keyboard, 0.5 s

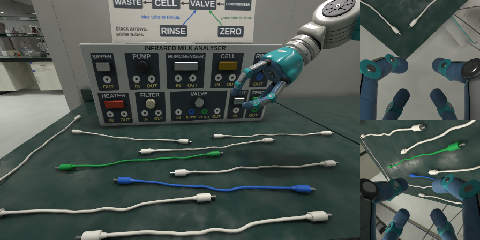R 145 104 332, -73 69 -5, 27 22 -94, 40, tips 0 -27 123, 27 0 123, 0 27 123, -27 0 123. L -318 -72 136, 0 100 0, 100 0 8, 40, tips 0 27 123, 27 0 123, 0 -27 123, -27 0 123. Base. Head -5 26. Camera 269, 0 44 90, 100 0 0

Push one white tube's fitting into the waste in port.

R> f16 w12 i26 q24 j1
